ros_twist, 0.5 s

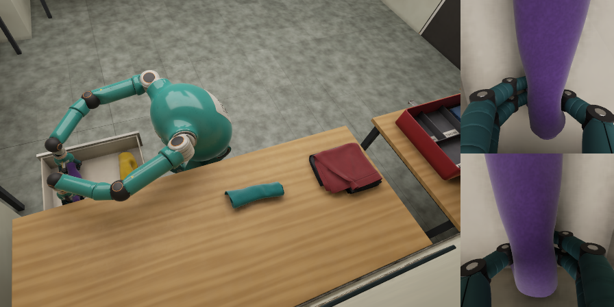R 642 -49 685, -2 0 -100, 100 -7 -2, 25, tips 0 -26 146, 12 16 147, -12 16 147. L 657 151 685, -2 0 -100, -100 7 2, 23, tips 0 25 146, 12 -15 146, -12 -14 147. Base. Camera 318 995 2130, -30 -47 -83, -90 43 8

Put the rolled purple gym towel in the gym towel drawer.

right_twist: {linear: {x: -0.004, y: 0.000, z: -0.014}, angular: {x: 0.00, y: 0.00, z: 0.00}}
right_gripper: {position: 0.021}
right_thumb: {thumb_x: 0.000, thumb_y: 0.000, thumb_z: 0.000}
right_index: {index_x: 0.000, index_y: 0.000, index_z: 0.000}
right_middle: {middle_x: 0.000, middle_y: 0.000, middle_z: 0.000}
left_twist: {linear: {x: -0.003, y: -0.003, z: -0.014}, angular: {x: 0.00, y: 0.00, z: -0.02}}
left_gripper: {position: 0.019}
left_thumb: {thumb_x: 0.000, thumb_y: 0.000, thumb_z: 0.000}
left_index: {index_x: 0.000, index_y: 0.000, index_z: 0.000}
left_middle: {middle_x: 0.000, middle_y: 0.000, middle_z: 0.000}
cmd_vel: {linear: {x: 0.000, y: 0.000}, angular: {z: 0.000}}
